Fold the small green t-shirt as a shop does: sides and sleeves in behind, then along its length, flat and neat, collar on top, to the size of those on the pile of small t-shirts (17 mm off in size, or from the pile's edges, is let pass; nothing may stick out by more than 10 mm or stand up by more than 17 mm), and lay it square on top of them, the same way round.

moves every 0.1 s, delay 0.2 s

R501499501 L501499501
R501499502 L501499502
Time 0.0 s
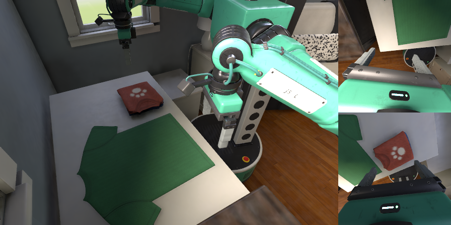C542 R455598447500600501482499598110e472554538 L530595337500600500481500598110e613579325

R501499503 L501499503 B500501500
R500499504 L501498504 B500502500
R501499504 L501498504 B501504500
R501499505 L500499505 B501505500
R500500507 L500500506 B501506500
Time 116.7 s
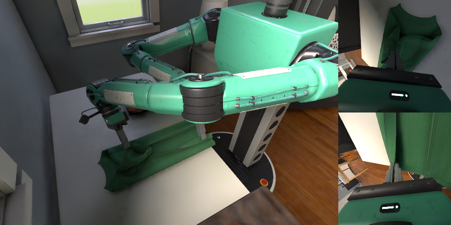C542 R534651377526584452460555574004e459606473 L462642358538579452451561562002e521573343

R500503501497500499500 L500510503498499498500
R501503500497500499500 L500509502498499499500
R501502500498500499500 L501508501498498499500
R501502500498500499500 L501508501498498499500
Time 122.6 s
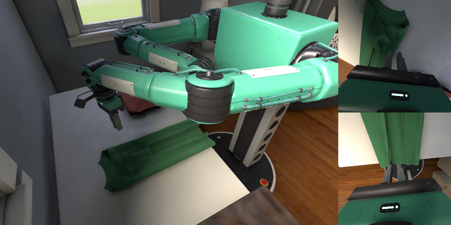C542 R528636386504600494449507586015e458580451 L454632372517597481434525571014e524565334

R503501494500490501500 L508500490501493502500
R503501494500488500500 L509500489500492502500
R503502494500487500500 L510501489500490502500
R503502493500486501504 L510501488501490502503
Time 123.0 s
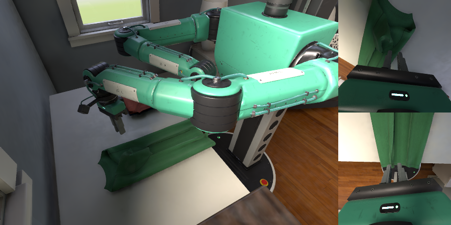C542 R529637383504600495436506576018e459580448 L457633368516597484426522563017e527565328

R503502493500485501500 L510502488501490502500
R503502493500484501503 L510502488501489503500
R502503494500484501500 L510502489501488503500
R502504494500483501503 L510503489501488503504e508500486
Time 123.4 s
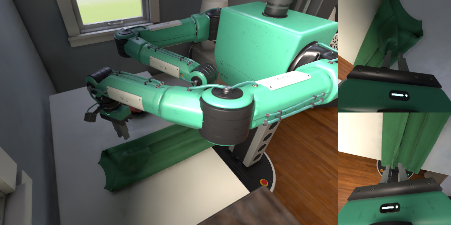C542 R530638380504600496420505560025e460580445 L461634362514598488416519551020e531566320

R502504494500483501500 L509504490501488502500
R502504494500483501500 L509504490501487503500
R502505495500482501500 L509504492501487503500
R502506496500482501505 L508505492501487503504
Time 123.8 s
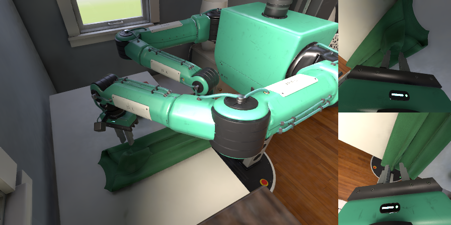C542 R530640377504600498407504537028e461581441 L464636358512599492407514534024e536566313

R501505496500482501500e502497495 L506505493501488503500
R500505497500482501500 L506506494500488502500
R500506498500483501500 L506506496500488502500
R500507498500483501505 L505506497501488503503
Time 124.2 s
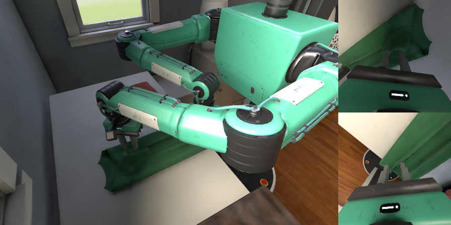C542 R531643375503600499401503510033e462580439 L467638354509599495402510516028e539567307

R500506498500484501500 L504506497501488503500
R500506499500484501500 L504506497501488503500e505502494
R500506500500485501500 L504506498501489503500
R500506500500486501504 L503506499500490502503
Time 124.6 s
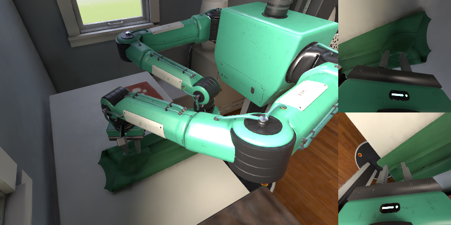C542 R530646375502600500401502488038e463581438 L468641353506600497400506500031e542569304

R500505501500487500500 L502507501500491502500
R499505501499488500500 L501505501501491502500
R499505501499489501500 L501504501501492502500
R499504501500490501500 L501504501500493502500
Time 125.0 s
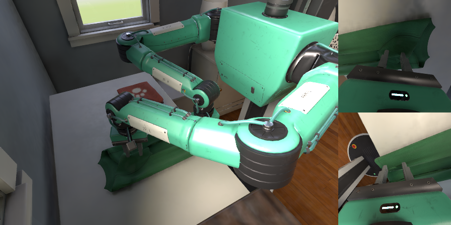C542 R530649375501600500406501465042e463582438 L469645352502600499401502483034e544570302

R499503501500492501500 L502504501500495501500
R500503501500494500503 L501503502500496501503
R500502502500496500500 L500503503500497501500
R498501504 L499503505
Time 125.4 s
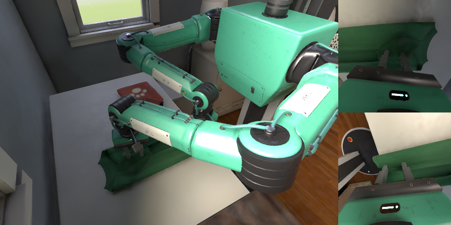C542 R529651375501600500411500454044e463582438 L469646352500600500403500475037e544571301

R498501505 L499503507
R498502506 L499504508
R497503506 L498505508500500500497
R497503506 L498505509
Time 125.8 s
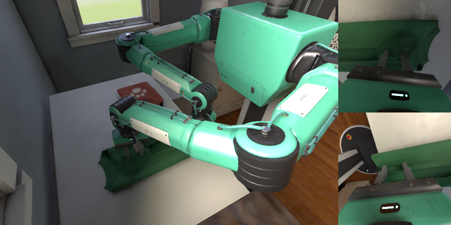C542 R528652376500600500412500452045e462582439 L469648355500600500404500474037e544572302

R498503506 L498505509
R498503506 L499505509
R498503505 L499505508
R498503504500500500497 L499505507
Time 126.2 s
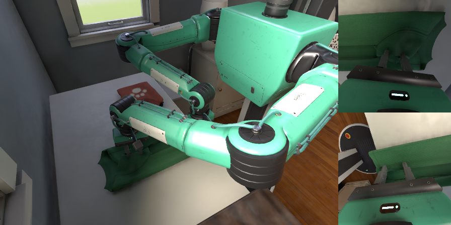C542 R527653379500600500412500452045e461583441 L468651358500600500404500474034e541574305

R499503503500500500509 L500504505500500500503
R500502502 L500503504e498500503
L500501502500500500497
hold
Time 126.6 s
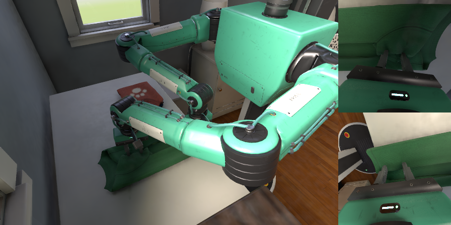C542 R526655380501600500412501452044e461584444 L467653361500600500404500474037e540575307

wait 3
L501499501
L501499501500500500503
hold
hold
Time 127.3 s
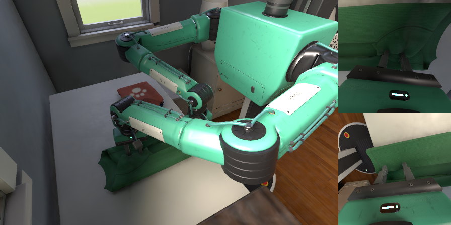C542 R526655380501600500412500452044e461584444 L467653361500600500404500474034e539575307

L501499500500500501497
hold
R500500501 L501499500500500500500
L500499501500500500509
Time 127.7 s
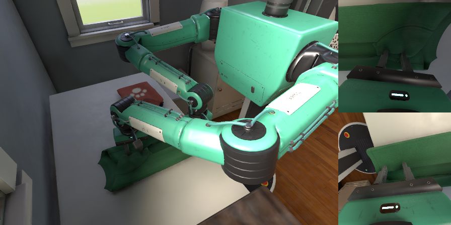C542 R526655380501600500412500452044e461584444 L467653361500600500404500474037e539575307

hold
R501499501
hold
hold
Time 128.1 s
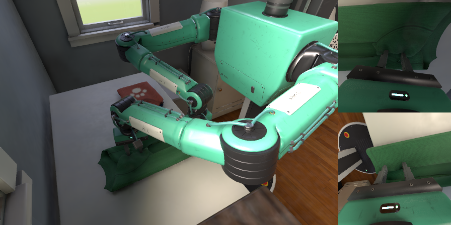C542 R526655380501600500412500452044e461584444 L467653361500600500404500474036e539575307

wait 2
L501500500
R500501501 L501501500
L501502500
R501502500
R501502500 L501501501
